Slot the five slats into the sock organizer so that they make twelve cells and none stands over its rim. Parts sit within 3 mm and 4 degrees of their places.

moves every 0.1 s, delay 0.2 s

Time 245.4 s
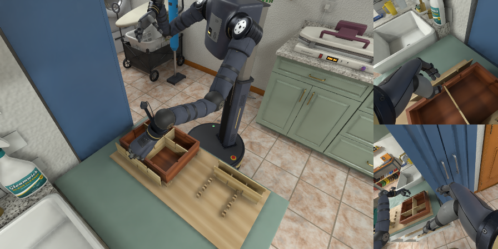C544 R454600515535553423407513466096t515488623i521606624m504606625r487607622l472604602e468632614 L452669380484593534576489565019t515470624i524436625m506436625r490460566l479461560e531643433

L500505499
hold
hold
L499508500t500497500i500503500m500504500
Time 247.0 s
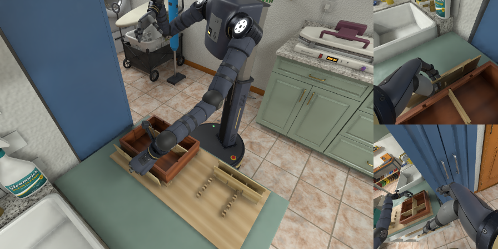C544 R454600515536554423407513466096t515488623i521606624m504606625r487607622l472604602e468632614 L449683375478589541575488565007t515463623i523440625m506442624r490460564l479461558e529639431

L499500499499500500500
L500500500
hold
Lt502489498i497504500m498506499
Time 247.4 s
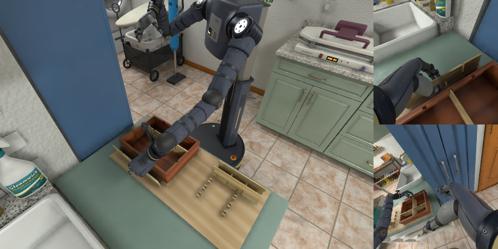C544 R454600515536554423407513466096t515488623i521606624m504606625r487607622l472604602e468632614 L449684374478589540575489565013t515467625i524439625m506440625r490460566l478461560e529639431

Lt503482495i497509497m498509496
Lt503482495m499509496
Lt503481492i499509496m500509495
Lt504479489i499509496m500509495
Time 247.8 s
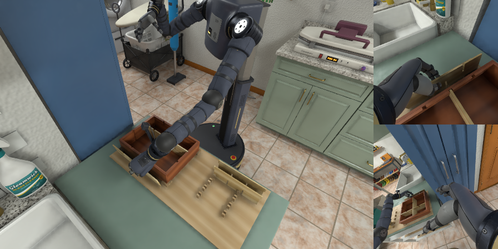C544 R454600515536554423407513466096t515488623i521606624m504606625r487607622l472604602e468632614 L449684374478589540575489565001t516459623i522442625m504445624r490460566l478461560e529639431

hold
L500499500t503480490i499510496
Lt502481491
Lt502482492
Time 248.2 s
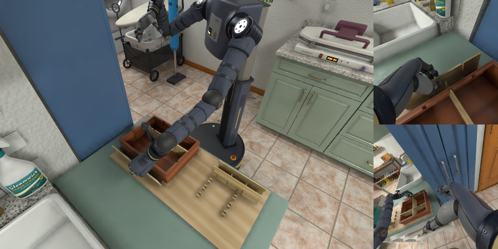C544 R454600515536554423407513466096t515488623i521606624m504606625r487607622l472604602e468632614 L449684374478589540575489565000t517457622i521441625m503446623r490460566l478461560e529639431

hold
hold
L500490500
L501480500
L501471500
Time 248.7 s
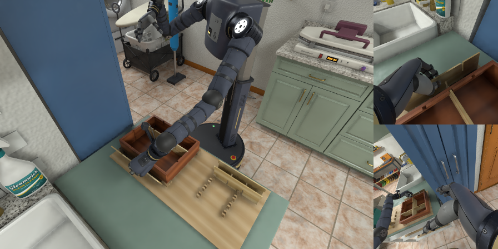C544 R454600515536554423407513466096t515488623i521606624m504606625r487607622l472604602e468632614 L449684374478589540575489565000t517457622i521441625m503446623r490460566l478461560e529639431

L501464501
L502455501498499504500
L505452505496499508500
L517463519496499510500
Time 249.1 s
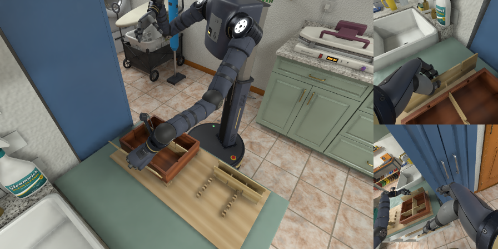C544 R454600515536554423407513466096t515488623i521606624m504606625r487607622l472604602e468632614 L449670374477589539575490565000t517457622i521441625m503446623r490460566l478461560e529639430

L530478532495500511500
L536493538495500511500
L535502537495499511500
L528506529497499508500
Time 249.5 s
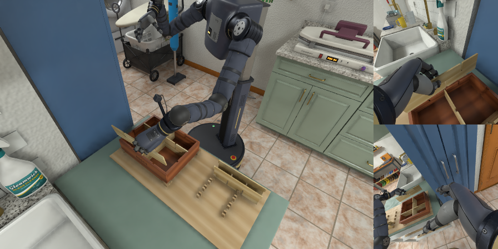C544 R454600515536553423407513466096t515488623i521606624m504606625r487607622l472604602e468632614 L460656385461587531574509567000t517457622i521441625m503446623r490460566l478461560e541652441

L519507520498500505500
L512507512499501503500e521508511
L508506508500500502500e519505504
L504502504500500501500e511502501
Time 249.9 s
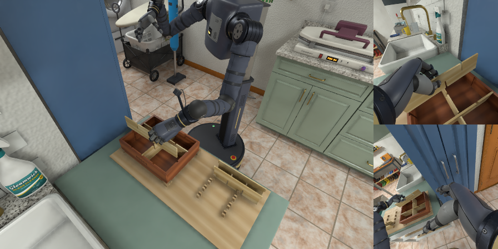C544 R454600515536553423407513466096t515488623i521606624m504606625r487607622l472604602e468632614 L468658395453584526572519567000t517457622i521441625m503446623r490460566l478461560e552660452

L501500502
L500500501
hold
hold
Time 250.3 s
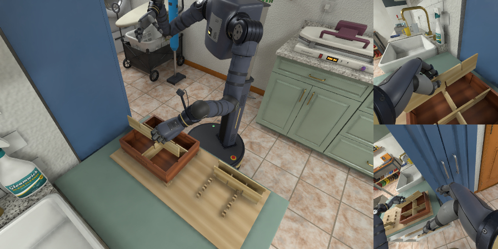C544 R454600515536554423407513466096t515488623i521606624m504606625r487607622l472604602e468632614 L470659396453584526572520567000t517457622i521441625m503446623r490460566l478461560e555661452

hold
L500504498497504501500
L500508497494507502500
L500508498
L500505500
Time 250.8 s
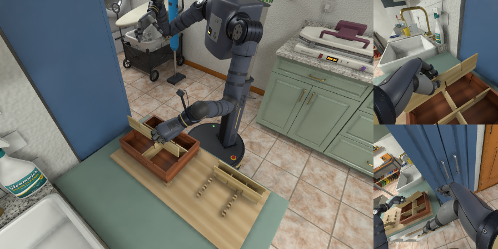C544 R454600515536553423407513466096t515488623i521606624m504606625r487607622l472604602e468632614 L469660395453584526574522563000t517457622i521441625m503446623r490460566l478461560e557661452

L500503501
L500501500499500500500
hold
hold
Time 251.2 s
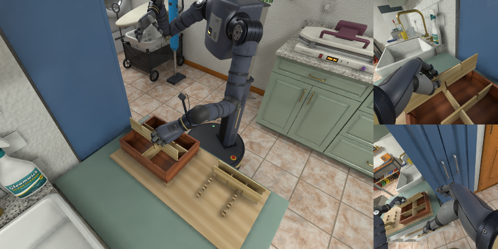C544 R454600515536554423407513466096t515488623i521606624m504606625r487607622l472604602e468632614 L469662395453585525576524561000t517457622i521441625m503446623r490460566l478461560e557661452

L501500500
L501502501
L500504501
L500505500
L500504500
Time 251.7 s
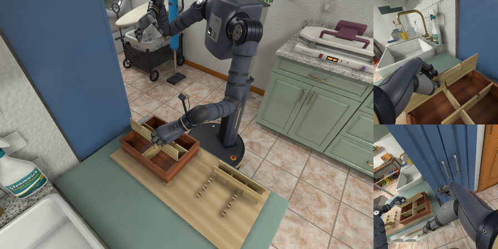C544 R454600515536554423407513466096t515488623i521606624m504606625r487607622l472604602e468632614 L470663395453585524576525561000t517457622i521441625m503446623r490460566l478461560e558661453

L501504499
L501504499
L502504499
L502504499
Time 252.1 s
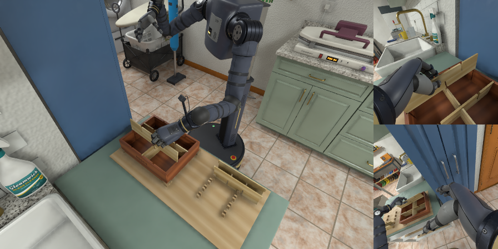C544 R454600515536554423407513466096t515488623i521606624m504606625r487607622l472604602e468632614 L470665395453585524576525561000t517457622i521441625m503446623r490460566l478461560e558661453

L501504499
L500505500499500499500
L500505500
L500504500499500498500
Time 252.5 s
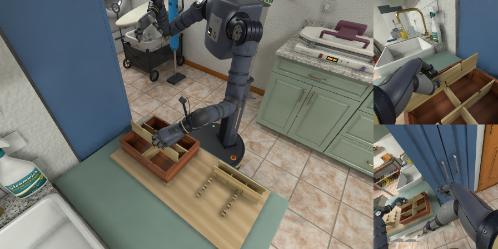C544 R454600515536553423407513466096t515488623i521606624m504606625r487607622l472604602e468632614 L470667395453585524576525560000t518457622i521441625m503446623r490460566l478461560e559662453

L499504501498500497500
L499503501498500498500
L499502501499500499500
hold
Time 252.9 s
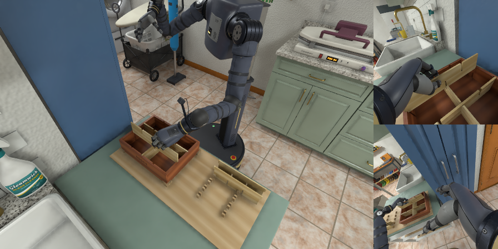C544 R454600515536553423407513466096t515488623i521606624m504606625r487607622l472604602e468632614 L469669395456587522577524560000t518457622i521441625m503446623r490460566l478461560e559662454

hold
hold
L500503500
L501507500
L501511500
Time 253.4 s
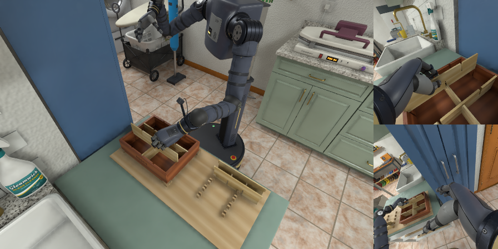C544 R454600515536554423407513466096t515488623i521606624m504606625r487607622l472604602e468632614 L469669395456587522577524560000t518457622i521441625m503446623r490460566l478461560e559662454

L500513500499500501500
L500514500
L500513501500500500500
L500512501
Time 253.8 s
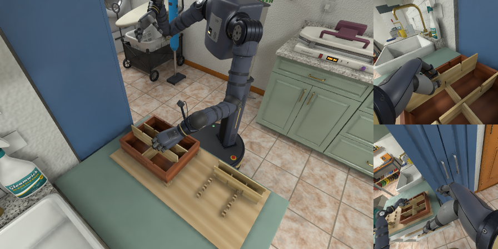C544 R454600515536553423407513466096t515488623i521606624m504606625r487607622l472604602e468632614 L469674395456587521577524559000t518457622i521441625m503446623r490460566l478461560e560662455

L500512500e506500499
L500511500e509500496
L501509500e508500496
L501507500e505500498
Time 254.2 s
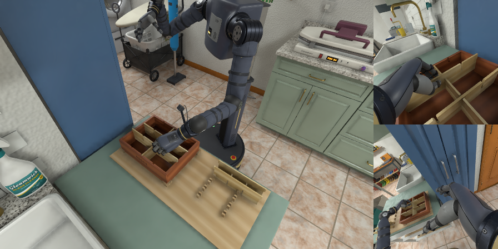C544 R454600515536553423407513466096t515488623i521606624m504606625r487607622l472604602e468632614 L469680395456587521577524559000t518457622i521441625m503446623r490460566l478461560e562663455

L500505500
hold
hold
L500500500
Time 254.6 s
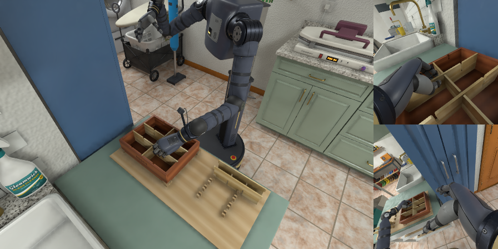C544 R454600515536554423407513466096t515488623i521606624m504606625r487607622l472604602e468632614 L469683395456587521577524559000t518457622i521441625m503446623r490460566l478461560e563663455

hold
Lt501486494i499508497m501506497
Lt500495498i500503499m500502499
Lt500501500i500499500m500499500
Lt500502500i500498500m500498500
Lt500503500i500497500m500497500
Lt500503500i500496500m499496500
Lt500503500i500497500m499497500
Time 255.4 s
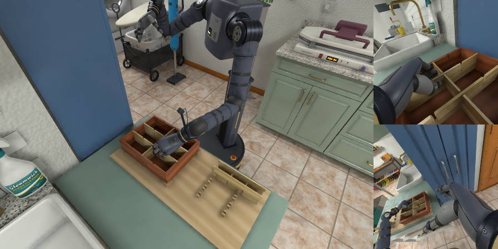C544 R454600515536553423407513466096t515488623i521606624m504606625r487607622l472604602e468632614 L469683395456587521577524559003t518459623i521439625m503444623r490460566l478461560e563663455

Lt499506501i501499500m501497501
Lt498507501i502501500m502496501
Lt498507502m503496502
L500499499t498505501i501500501
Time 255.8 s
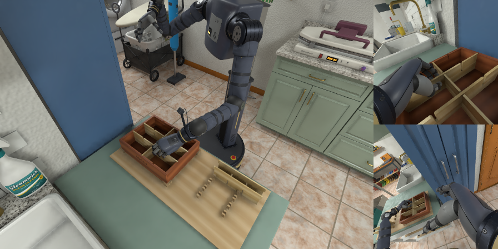C544 R454600515536553423407513466096t515488623i521606624m504606625r487607622l472604602e468632614 L469683395456587521577524559009t518463623i521436625m502441623r490460566l478461560e563663455

L500492499m502498501
L501483499
L502471499499500498500
L506463498497499496500
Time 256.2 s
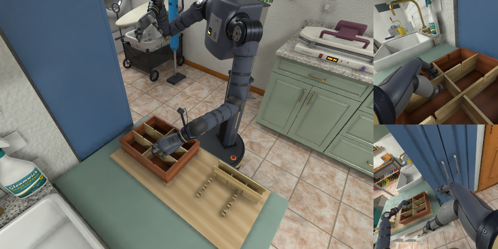C544 R454600515536554423407513466096t515488623i521606624m504606625r487607622l472604602e468632614 L469681395456587521577524559019t516470624i523436626m506437625r490460566l478461560e563662454

L519465492495498493500
L533473485493497490500
L542484480492497488500
L546494478492497488500e524494489
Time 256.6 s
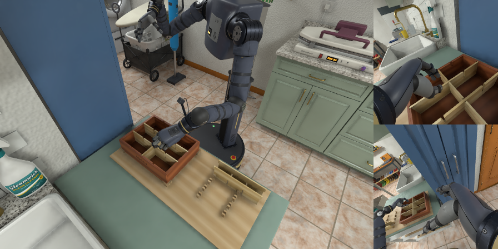C544 R454600515536553423407513466096t515488623i521606624m504606625r487607622l472604602e468632614 L473668393461590517577522560019t515470624i523436626m506436625r490460566l478461560e564661450

L547499477492497488500
L546499478492497488500
L546499479492497488500
L547500479492496488500
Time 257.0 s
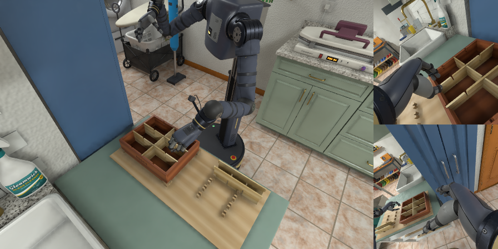C544 R454600515536553423407513466096t515488623i521606624m504606625r487607622l472604602e468632614 L496664382479598502577516561019t515470624i523436626m506436625r490460566l478461560e578657443

L546501478492496488500
L545500478492497488500
L545500479492497488500
L546501479492496488500
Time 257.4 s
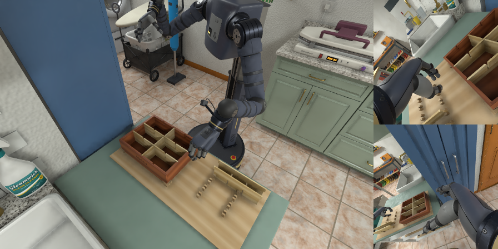C544 R454600515536553423407513466096t515488623i521606624m504606625r487607622l472604602e468632614 L516664372497599489576510564019t515470624i523436626m506436625r490460566l478461560e589653441

L546501478491496487500
L545503477491497487500
L543511479492497488500
L538519482493497489500
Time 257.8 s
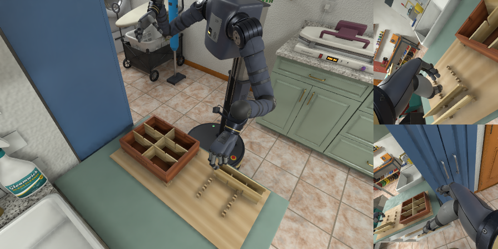C544 R454600515536553423407513466096t515488623i521606624m504606625r487607622l472604602e468632614 L537665362515596477574504567019t515470624i523436626m506436625r490460566l478461560e599650441

L525523489494497491500
L511522495496498494500
L502514499
L500505500499500499500
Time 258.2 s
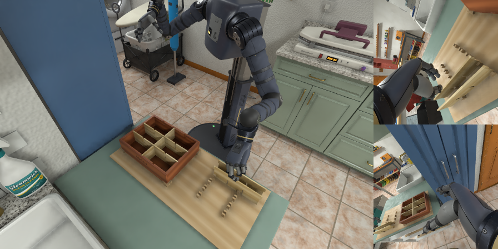C544 R454600515536554423407513466096t515488623i521606624m504606625r487607622l472604602e468632614 L551672355530590469572500570019t515470624i523436626m506436625r490460566l478461560e603649445

hold
hold
L500506500t500497500i501504499m500503500
L500513500t500496499i500503499m500502499
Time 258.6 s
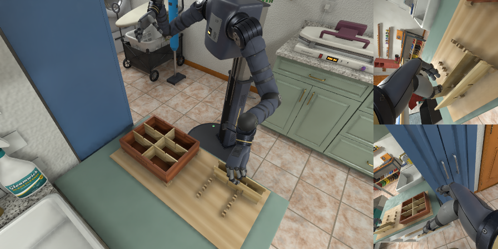C544 R454600515536554423407513466096t515488623i521606624m504606625r487607622l472604602e468632614 L552675355532589468571500570019t515470624i523436626m506436625r490460566l478461560e603650446

L500515500t500497500i500503500m500502500
L500515500t500496499i500502500m500502500l501500499
L500514500t501489497i499505499m500505499r500500497l501500497
L500513500t500499500i500502500m500501500r499500500l501500500
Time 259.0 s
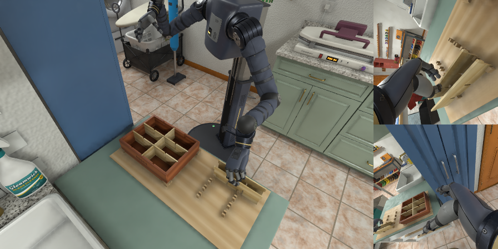C544 R454600515536554423407513466096t515488623i521606624m504606625r487607622l472604602e468632614 L552680355532589468571500570013t516467624i523439625m506438625r490460566l478461560e603651448

L500508500t500494499i500504499m500503499r500499498l500500499
Lt499507502i501497501m500498501r500500502l500500502
Ll500500501
hold
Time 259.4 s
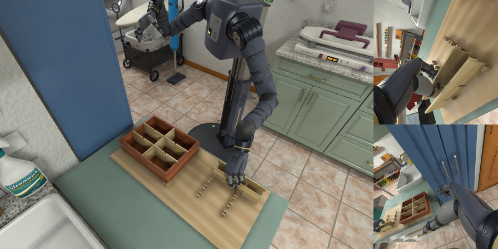C544 R454600515536554423407513466096t515488623i521606624m504606625r487607622l472604602e468632614 L552684355532589468571500570006t516462623i523442625m506441624r490460565l479461559e602652449

Lt500502501i500499500
Lt501489498i497508497m499508496
Lt502485496
Lt502484495i498508497m499508496
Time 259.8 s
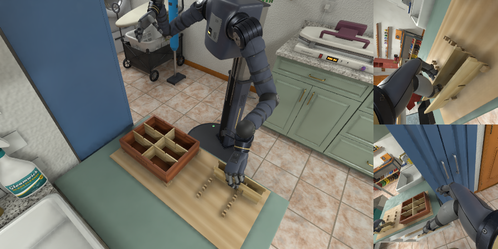C544 R454600515536554423407513466096t515488623i521606624m504606625r487607622l472604602e468632614 L552684355532589468571500570013t515467624i524439626m506440625r490460566l479461560e602652449

Lt503483494i499508497m499508496
Lt503481492
Lt503481491
Lm500508496
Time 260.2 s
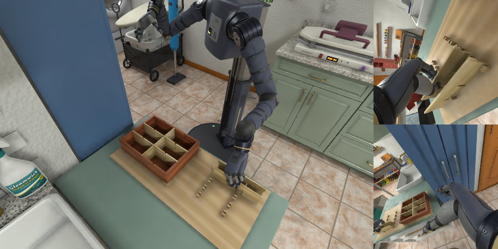C544 R454600515536554423407513466096t515488623i521606624m504606625r487607622l472604602e468632614 L552684355532589468571500570000t516460623i521444624m504445622r490460566l479461560e602652449

hold
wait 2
L499490500
L499480500
L500470500
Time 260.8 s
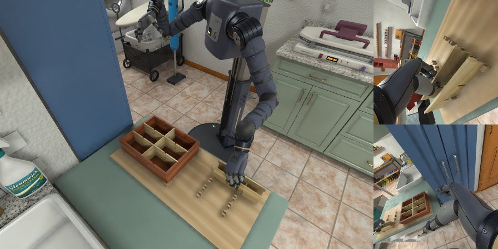C544 R454600515536554423407513466096t515488623i521606624m504606625r487607622l472604602e468632614 L552684355532589468571500570000t516459623i521444624m503446622r490460566l479461560e602651448

L501463500
L499457501
L496456502500501500500
L489465506500508500500
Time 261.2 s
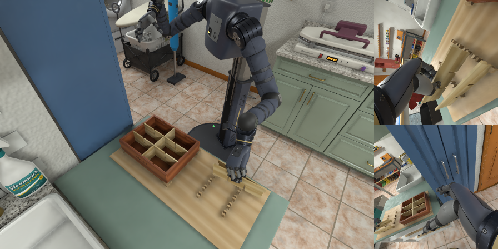C544 R454600515536553423407513466096t515488623i521606624m504606625r487607622l472604602e468632614 L552670355532589468571500570000t517459622i521443624m503446622r490460566l479461560e604648443

L482478511501515500500
L477488514501517500500
L475494515501518500500
L474497516501519500500
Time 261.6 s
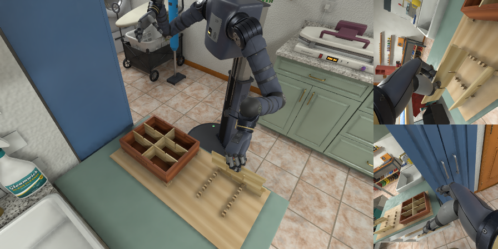C544 R454600515536553423407513466096t515488623i521606624m504606625r487607622l472604602e468632614 L547658357528589464579500561000t517459622i521443624m503446622r490460566l479461560e605645439

L475499516501519500500
L474499516501518500500
L474499516501518501500
L474500516501518501500
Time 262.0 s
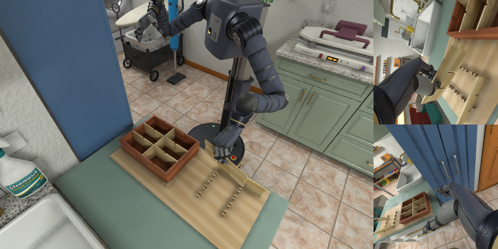C544 R454600515536554423407513466096t515488623i521606624m504606625r487607622l472604602e468632614 L536656364517590459593499537000t517459622i521443624m503446622r490460566l479461560e606642437

L474500515501519500500
L474499515501519500500e494496490
L475499515501518501500
L475500515501518501500
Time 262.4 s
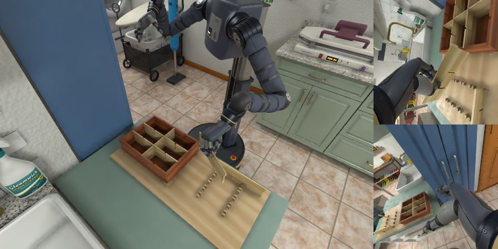C544 R454600515536554423407513466096t515488623i521606624m504606625r487607622l472604602e468632614 L522656372504590457600498507000t517459622i521443624m503446622r490460566l479461560e605640432

L475500515501519500500
L474499515501519500500
L474500515501518500500
L474500515501518501500
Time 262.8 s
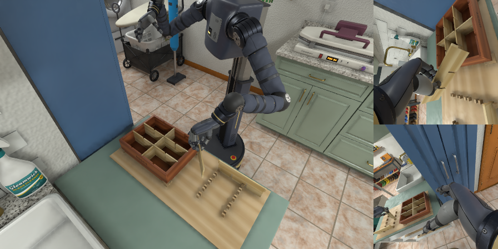C544 R454600515535554423407513466096t515488623i521606624m504606625r487607622l472604602e468632614 L511656378492591459598499479000t517459622i521443624m503446622r490460566l479461560e601637426

L474500514501518501500
L474500514501518500500
L474500514500519500500
L474502514501519500500
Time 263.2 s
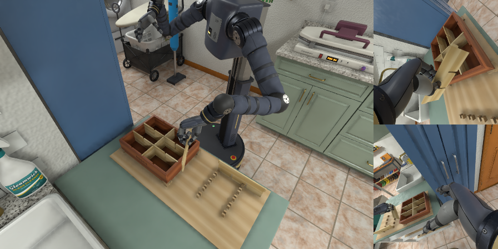C544 R454600515535554423407513466096t515488623i521606624m504606625r487607622l472604602e468632614 L499656385481591463588499453000t517459622i521443624m503446622r490460566l479461560e595633419

L475503514501518501500
L478504512501515501500
L482505510501513500500
L487505507500508500500
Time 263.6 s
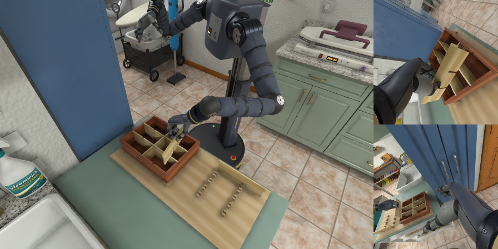C544 R454600515535554423407513466096t515488623i521606624m504606625r487607622l472604602e468632614 L489657391473591469574499433000t517459622i521443624m503447622r490460566l479461560e588631415

L491505505500504501500
L495503503
hold
hold
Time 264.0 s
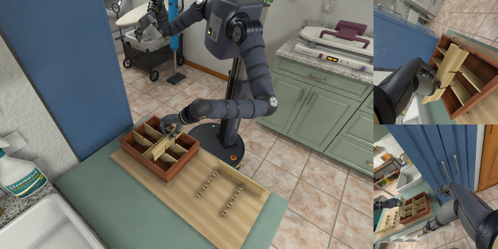C544 R454600515535554423407513466096t515488623i521606624m504606625r487607622l472604602e468632614 L482660394469591474564500424000t517459622i521443624m503447622r490460566l479461560e581631413

hold
L500503501502503498500
L500507501503506496500
L499507500503504497500
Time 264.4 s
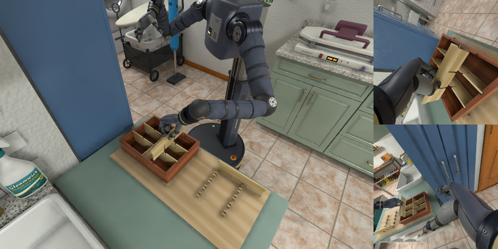C544 R454600515536554423407513466096t515488623i521606624m504606625r487607622l472604602e468632614 L482660394469591474564500423000t517459622i521443624m503447622r490460566l479461560e581631413

L499505500
L500503500
hold
hold
